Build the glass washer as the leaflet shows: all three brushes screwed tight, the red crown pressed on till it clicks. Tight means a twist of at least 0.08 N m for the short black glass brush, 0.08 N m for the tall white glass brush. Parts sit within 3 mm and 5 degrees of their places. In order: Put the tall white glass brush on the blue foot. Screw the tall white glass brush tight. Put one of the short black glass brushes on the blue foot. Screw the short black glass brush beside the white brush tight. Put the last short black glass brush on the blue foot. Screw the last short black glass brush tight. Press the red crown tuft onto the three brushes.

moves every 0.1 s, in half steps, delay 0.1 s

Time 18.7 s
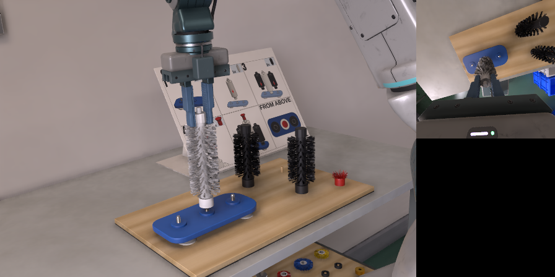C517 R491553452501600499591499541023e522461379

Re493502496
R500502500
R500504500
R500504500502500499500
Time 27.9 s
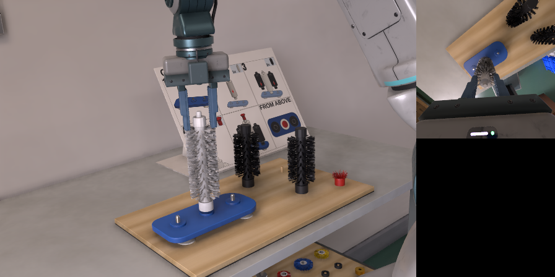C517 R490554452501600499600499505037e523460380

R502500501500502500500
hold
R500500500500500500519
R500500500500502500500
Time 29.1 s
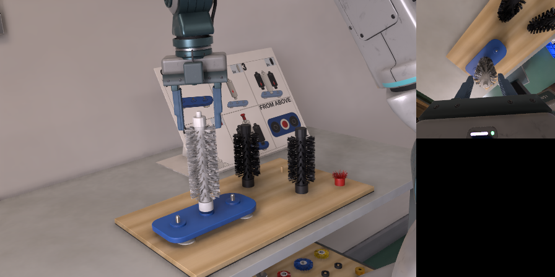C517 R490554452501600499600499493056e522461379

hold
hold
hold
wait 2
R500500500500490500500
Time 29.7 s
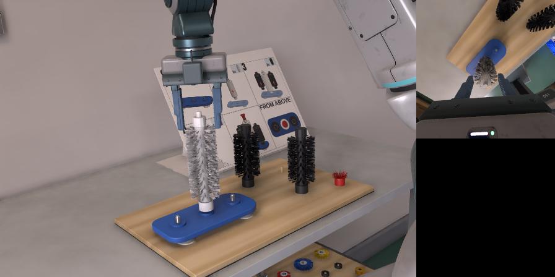C517 R490554452501600499600499491056e522461379

R500500500500456500500
R500500500500430500500
R502500501500446500500
hold
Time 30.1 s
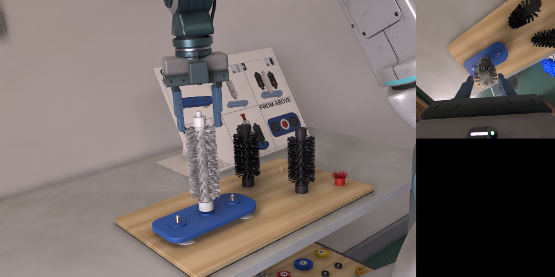C517 R491554452501600499597499523056e524460380

R500500500
hold
hold
R500500500500500500494
hold
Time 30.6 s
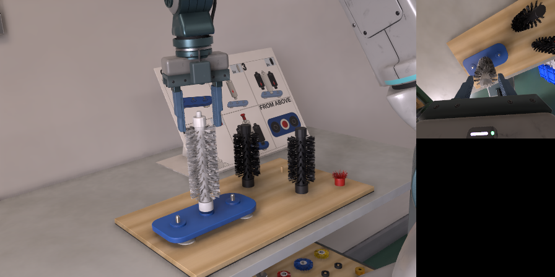C517 R491554452501600499596499527052e524460381

R500500500500500500494
hold
R500500500500500500494
hold
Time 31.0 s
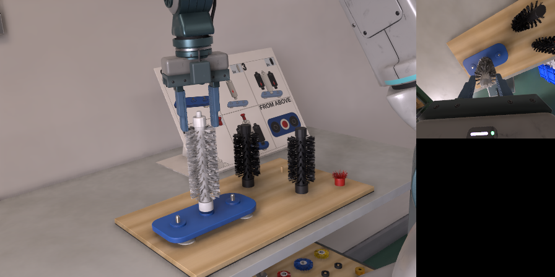C517 R491554452501600499596499527040e524460381

R502500499500500500494
hold
R500500500500500500494
hold
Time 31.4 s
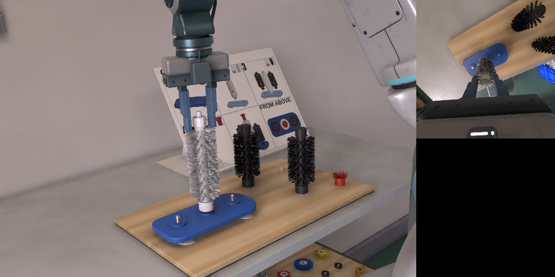C517 R491554452501600499596499527028e524460381

R500500500500500500494
hold
R500500500500500500494
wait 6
R500500500500508500500
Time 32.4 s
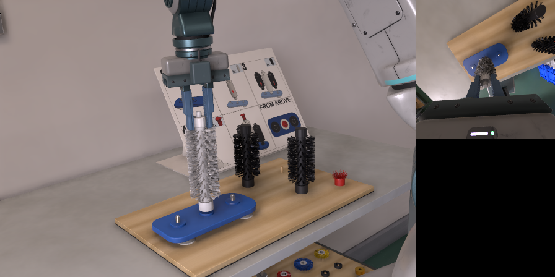C517 R491554452501600499596499527023e524460381

R500500500500534500500
R500500500500562500500
R500500500500576500500
R500500500500578500500
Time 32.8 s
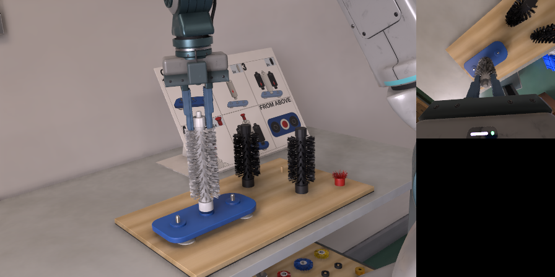C517 R491554452501600499600499497023e522461380

R500500500500578500500
R500500500500578500500
R500500500500578500500
R500500500500578500500
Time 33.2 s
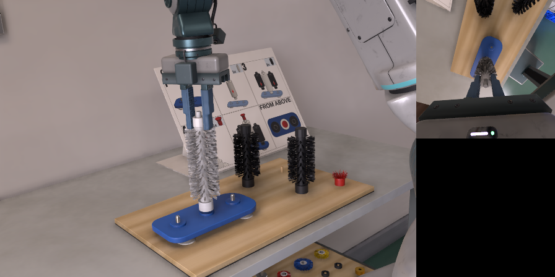C517 R490555452500600498583499444023e519462378

R500500500500578500500
R500500500500578500500
R500500500500578500500
R500500500500578500500
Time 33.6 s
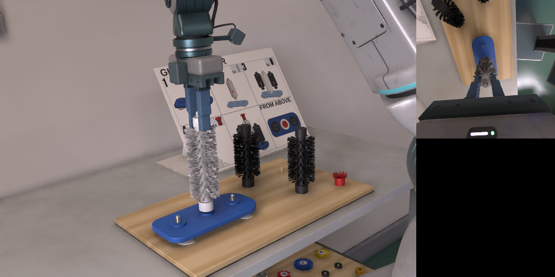C517 R489555452499600499540499408023e515463376

R500500500500578500500
R500500500500578500500
R500500500500578500500
R500500500500578500500
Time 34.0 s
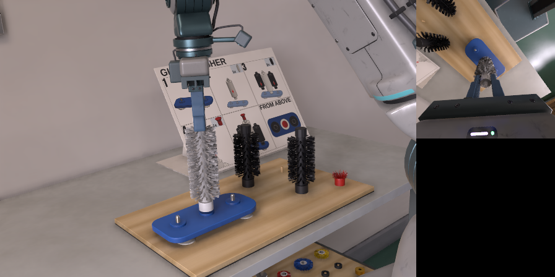C517 R489555453498600499492499400023e512465374

R500500500500578500500
R500500500500578500500
R500500500500578500500
R500500500500578500500
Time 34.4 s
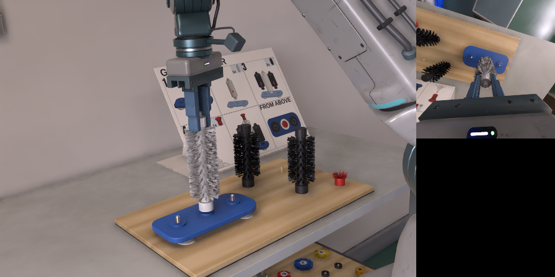C517 R489555454498600500434499425023e505469371

R500500500500570500500
R500500500500544500500
hold
hold
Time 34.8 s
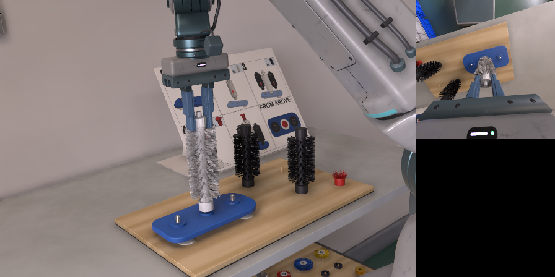C517 R489555454498600501410499457023e502471370

R500500500500500500533e530478512
Re544470517
hold
hold
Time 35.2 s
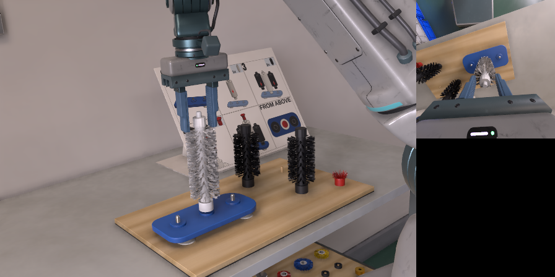C517 R489555454498600501410499457056e506468372

hold
hold
hold
hold
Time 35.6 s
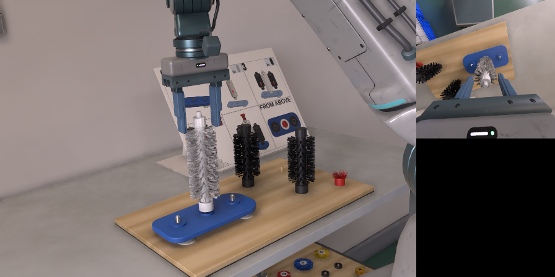C517 R489555454498600501410499457056e507467372

R500500500500500500494
hold
R502500499500500500494
R500500500
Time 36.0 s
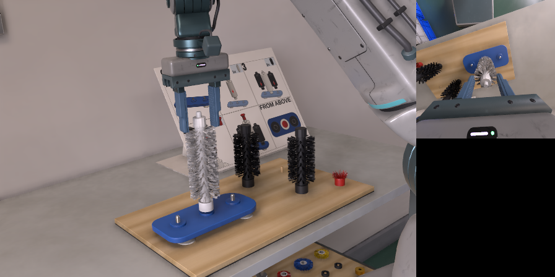C517 R489555454498600501410499457046e507467372

R498500501500498500494
hold
R502500499500500500494
hold
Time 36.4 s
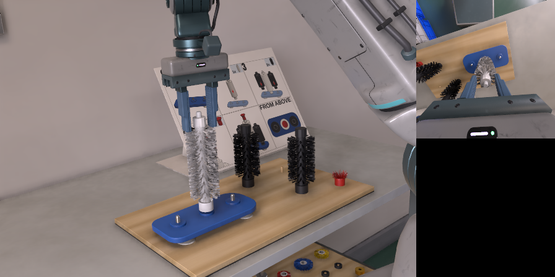C517 R489555454498600501410499456034e507467372

R500500500500500500494
hold
R500500500500500500494
hold
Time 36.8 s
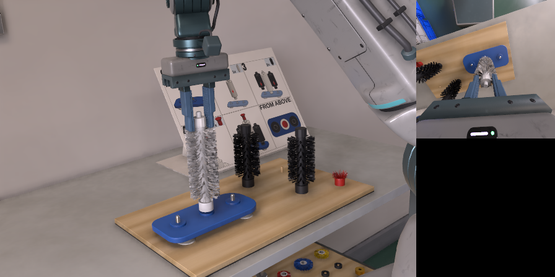C517 R489555454498600501410499456024e507467372

R500500500500500500494
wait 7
R500500500500500500514
hold
hold
hold
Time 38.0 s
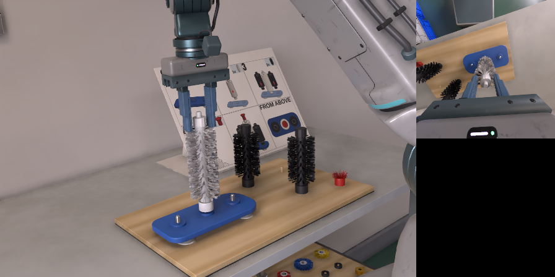C517 R489555454498600501410499456037e507467372

hold
R500500500500488500500
R500500500500446500500
R502500499500402500500
R502500501500380500500
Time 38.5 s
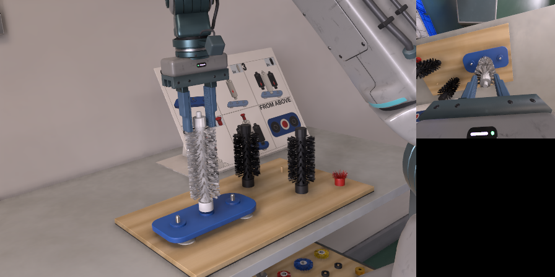C517 R489555454498600501418499443037e509467373

R501500502500376500500
R498500501500374500500
R499500498500374500500
R502500499500376500500
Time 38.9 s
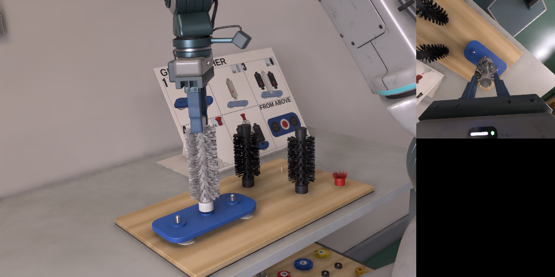C517 R488555453499600499492499400037e517462377

R502500499500376500500
R500500500500376500500
R500500500500376500500
R501500502500376500500
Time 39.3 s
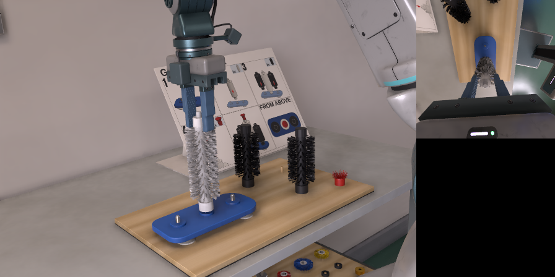C517 R490555452500600499573499431037e524460380

R500500500500376500500
R500500500500376500500
R500500500500386500500
R500500500500430500500
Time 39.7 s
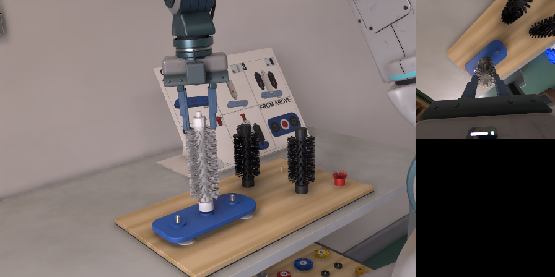C517 R491555452501600499597499524037e529459384

R500500500500474500500
hold
hold
hold
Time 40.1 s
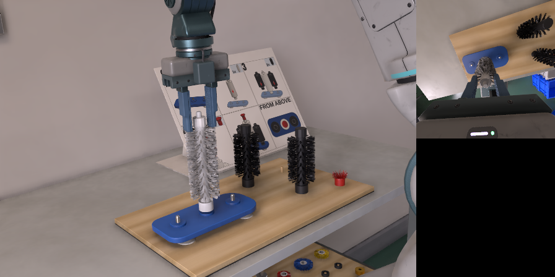C517 R491555452501600499590499544037e530459384

R500500500500500500494
hold
hold
R500500500500500500494
hold
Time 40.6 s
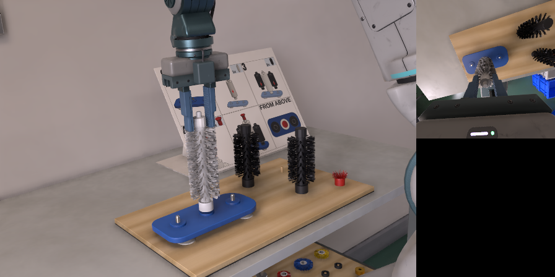C517 R491555452501600499590499544031e530459384

R500500500500500500494
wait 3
R500500500500500500494
hold
hold
R500500500500504500500
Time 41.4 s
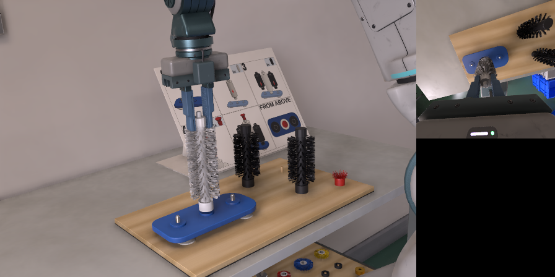C517 R491555452501600499590499544023e530459384

R500500500500514500500
R500500500500526500500
R500500500500532500500
R500500500500532500500
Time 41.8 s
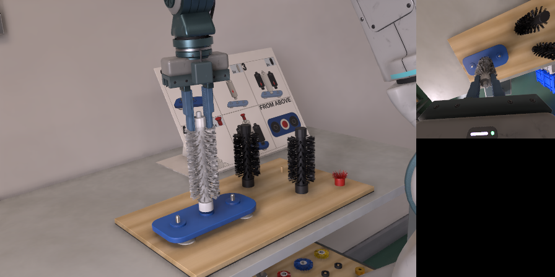C517 R491555452501600499595499532023e529459384

R500500500500532500500
R500500500500532500500
R500500500500532500500
R500500500500532500500
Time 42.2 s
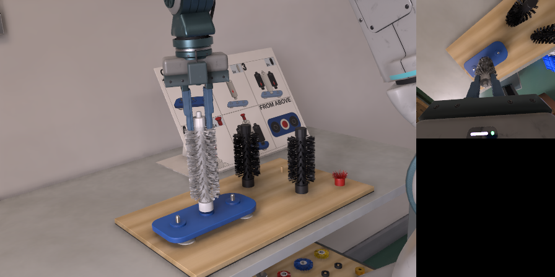C517 R491555452501600499600499507023e528459383

R500500500500532500500
R500500500500532500500
R500500500500532500500
R500500500500532500500
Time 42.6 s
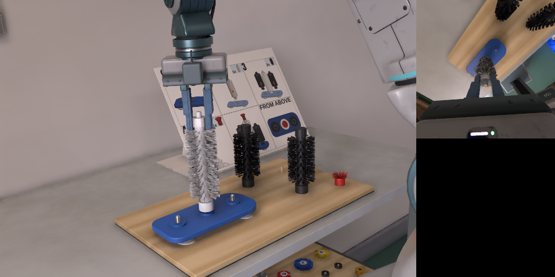C517 R490555452501600499599499486023e528459383

R500500500500532500500
R500500500500532500500
R500500500500532500500
R500500500500532500500
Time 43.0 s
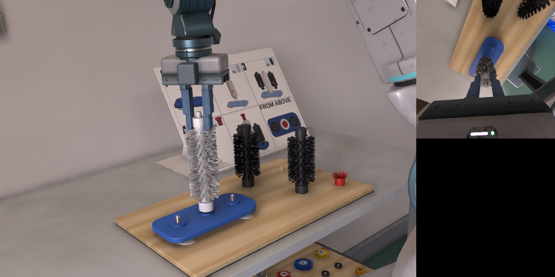C517 R490555452500600499592499461023e526460382

R500500500500532500500
R500500500500528500500
R500500500500518500500
hold
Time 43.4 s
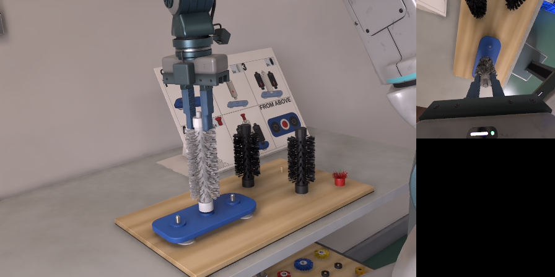C517 R490555452500600499583499445023e526460382

hold
R500500500500506500500
R500500500500536500500
R500500500500566500500
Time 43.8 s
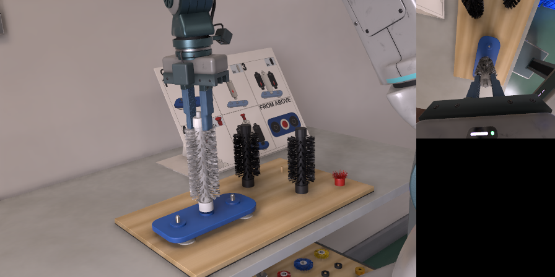C517 R490555452500600499580499440023e526460382

R500500500500580500500
R500500500500584500500
R500500500500584500500
R500500500500584500500
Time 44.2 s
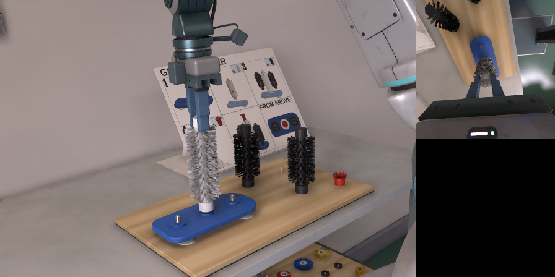C517 R489555452499600499527499404023e522461380

R500500500500584500500
R500500500500584500500
R500500500500584500500
R500500500500584500500
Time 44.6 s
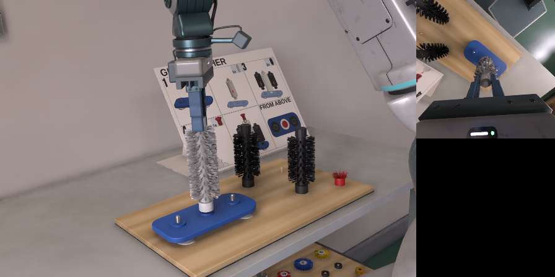C517 R488555453499600500468499405023e518462378

R500500500500582500500
R500500500500582500500
R500500500500584500500
R500500500500570500500
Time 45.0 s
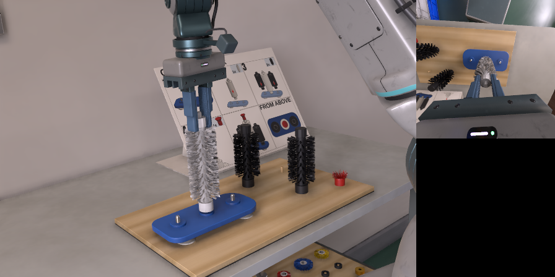C517 R489555454499600500420499440023e514464375

R500500500500548500500
R500500500500532500500
R500500500500526500500
R500500500500524500500
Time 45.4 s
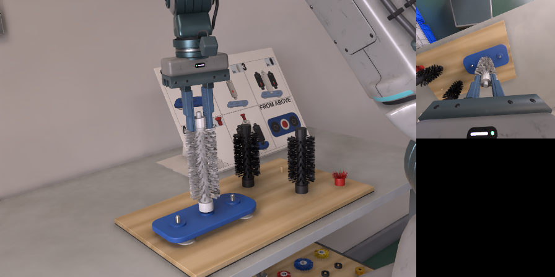C517 R489555454499600501406499466023e511465374

R500500500500516500500
hold
hold
R500500500500500500514
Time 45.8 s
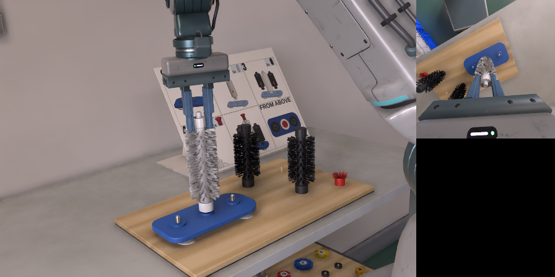C517 R489555454499600501404499472023e509466373

hold
hold
hold
hold
R502500499500478500500
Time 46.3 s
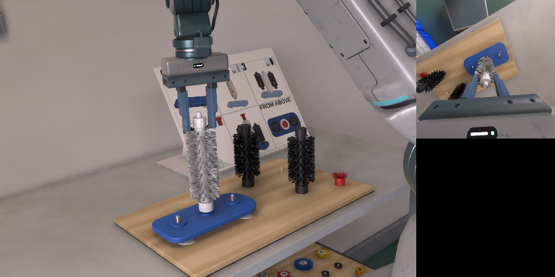C517 R489555454499600501404499472037e509467373

R502500499500430500500
R501500502500392500500
R501500502500378500500
R500500500500376500500
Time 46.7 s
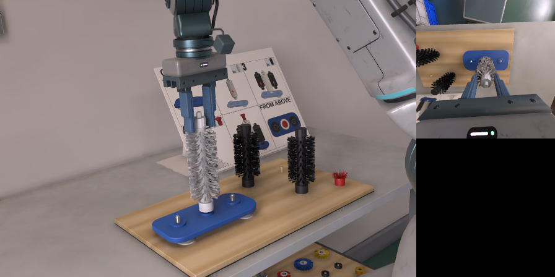C517 R489555454499600500440499420037e515463376

R499500498500374500500
R500500500500374500500
R500500500500376500500
R502500501500376500500
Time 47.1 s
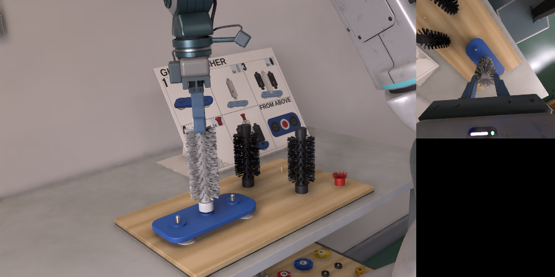C517 R489555452499600499526499403037e522461380

R502500499500376500500
R500500500500376500500
R498500501500376500500
R501500502500376500500
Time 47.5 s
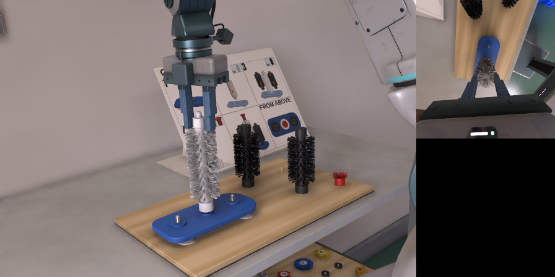C517 R490555452500600499591499460037e527459382

R500500500500374500500
R500500500500398500500
R500500500500444500500
hold
